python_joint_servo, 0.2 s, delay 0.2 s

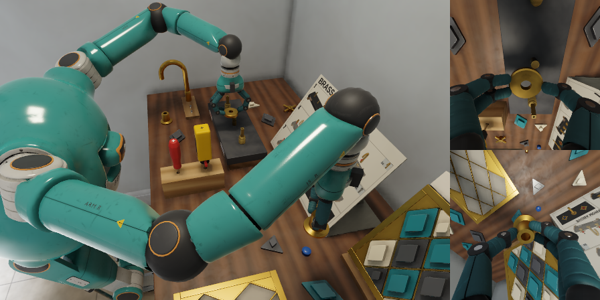R joints 101 66 -45 66 83 -116 -38, 585 -365 232, -1 0 -100, 50 87 0, 20, tips 0 -20 145, 12 14 146, -12 20 146. L joints 122 63 -94 93 -73 81 51, 535 177 132, 0 0 -100, 100 -4 0, 44, tips 0 33 131, 12 -28 131, -12 -28 131. Torso joints 419. Base. Camera 348 -658 692, 15 74 -65, 98 -21 -2
right.servo_j([1.763, 1.160, -0.784, 1.147, 1.457, -2.020, -0.668])
right.gripper.move(0.020)
right.move_thumb(0.000, -0.020, 0.145)
right.move_index(0.012, 0.014, 0.146)
right.move_middle(-0.012, 0.020, 0.146)
left.servo_j([2.129, 1.101, -1.632, 1.632, -1.266, 1.418, 0.895])
left.gripper.move(0.044)
left.move_thumb(0.000, 0.033, 0.131)
left.move_index(0.012, -0.028, 0.131)
left.move_middle(-0.012, -0.028, 0.131)
torso.move(0.419)
base.move(0.000, 0.000, 0.000)

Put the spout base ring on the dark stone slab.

right.gripper.move(0.005)
right.move_thumb(0.000, 0.005, 0.133)
right.move_index(0.012, -0.001, 0.140)
right.move_middle(-0.012, -0.004, 0.135)
left.servo_j([2.095, 1.109, -1.638, 1.580, -1.282, 1.407, 0.831])
left.gripper.move(0.029)
left.move_thumb(0.000, 0.023, 0.127)
left.move_index(0.012, -0.020, 0.128)
left.move_middle(-0.012, -0.020, 0.128)
